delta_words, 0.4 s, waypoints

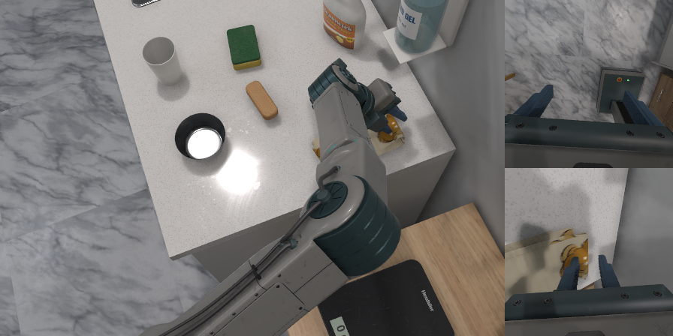R 164 1003 503, 60 80 7, 73 -58 37, 29. L -995 841 102, 0 100 0, 94 0 33, 110. Camera 1947, -11 92 38, 99 12 0

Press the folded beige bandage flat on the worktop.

R left 59 up 38 near 31 tipaway 0 open 1 L right 0 tipaway 0
